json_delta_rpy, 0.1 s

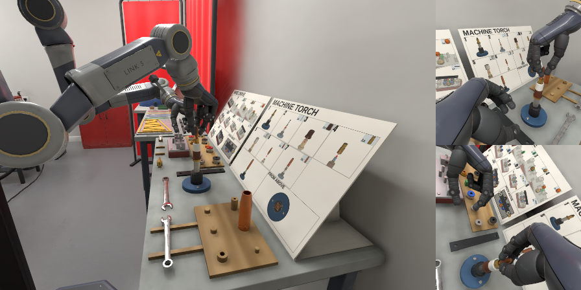R 509 -37 182, -4 -4 -100, 73 68 -5, 2, tips 15 38 124, 24 54 126, 6 56 126, -10 42 58, -21 41 53. L 479 110 151, -12 -66 -74, -90 39 -20, 25, tips 15 -27 124, 23 -67 126, 6 -67 126, -10 -40 66, -21 -40 59. Base. Camera 432 -605 328, 23 92 -32, 97 -23 4

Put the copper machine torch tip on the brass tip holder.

{"right": {"grip": 0.00, "ring": {"ring_x": 0.0, "ring_y": 0.0, "ring_z": -1.1}}}
